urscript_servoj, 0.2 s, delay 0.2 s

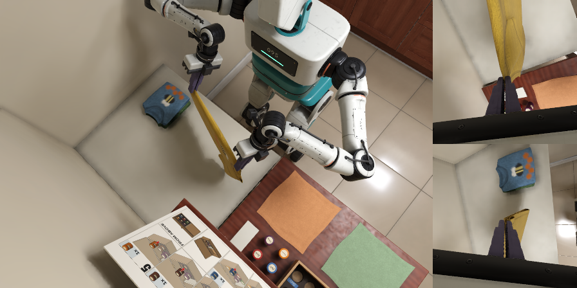R joints 113 41 -82 129 92 -104 15, 400 -170 324, 43 -14 -89, -84 28 -45, 4. L joints 87 44 -59 111 79 -100 -46, 507 165 325, 43 -14 -89, -85 28 -45, 4. Torso joints 349. Base. Camera 677 375 1348, -16 -30 -94, -69 72 -11
servoj([1.9766, 0.7178, -1.4364, 2.2528, 1.6068, -1.8180, 0.2542]) # right
rq_move(246) # right
servoj([1.5220, 0.7596, -1.0259, 1.9411, 1.3736, -1.7397, -0.7981]) # left
rq_move(248) # left
set_torso([0.349])
set_base([0.000, 0.000, 0.0000])

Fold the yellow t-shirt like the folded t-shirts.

servoj([2.1547, 0.6337, -1.5411, 2.2764, 1.7372, -1.7667, 0.4338]) # right
rq_move(253) # right
servoj([1.5213, 0.7895, -0.9980, 1.9347, 1.4072, -1.7160, -0.8993]) # left
rq_move(255) # left
set_base([0.000, 0.000, 0.0002])
